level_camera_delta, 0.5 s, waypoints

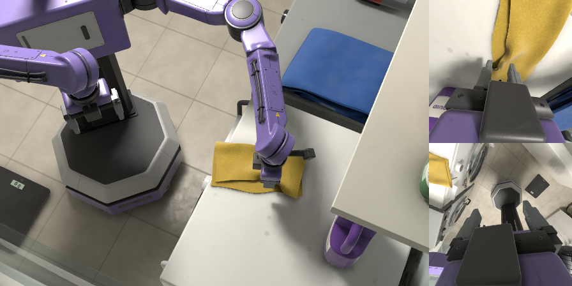R -304 1152 592, 0 100 0, -94 0 -33, 94. L 99 1384 537, 0 100 1, 11 -1 99, 36. Camera 1448, -3 91 42, 100 3 0

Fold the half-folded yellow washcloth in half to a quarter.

R500500500 L518541498500500500500
